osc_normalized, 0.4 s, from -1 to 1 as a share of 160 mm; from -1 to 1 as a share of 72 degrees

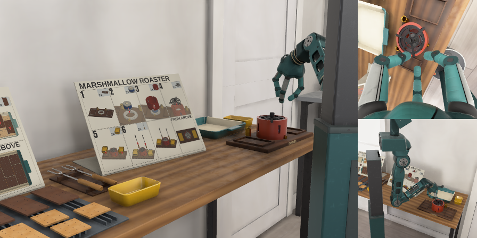R 404 76 181, 34 12 -93, -76 -55 -35, 34, tips 0 -25 152, 22 13 152, -22 13 152. Base. Camera -1130 470 408, 98 -1 -20, -1 -100 0

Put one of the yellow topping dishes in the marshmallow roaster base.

[0.001, 0.005, 0.000, 0.000, 0.000, 0.000, 0.55, 0.000, 0.000, 0.000, 0.000, 0.000, 0.000, 0.000, 0.000, 0.000, 0.157, 0.002, 0.030]
